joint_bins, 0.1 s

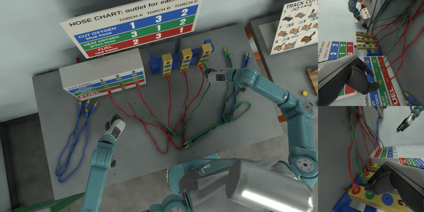R joints 57 37 -53 99 62 -51 -56, 582 -108 144, 66 1 -75, -1 100 0, 0, tips 14 39 125, 16 56 127, 6 45 63. L joints 98 98 -87 126 86 -43 -45, 447 402 256, 57 30 -77, -47 88 0, 10, tips 15 -29 124, 15 -64 126, 7 -43 74. Torso joints 348. Base. Camera 268 243 1274, 18 -5 -98, -27 -96 0

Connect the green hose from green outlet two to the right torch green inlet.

126 124 128 131 111 126 144 0 129 131 126 128 125 126 128 128 128 128 128 128 128 128 128 128 27 128 128 128 128 128 128 128 128 128 128 128 128 128
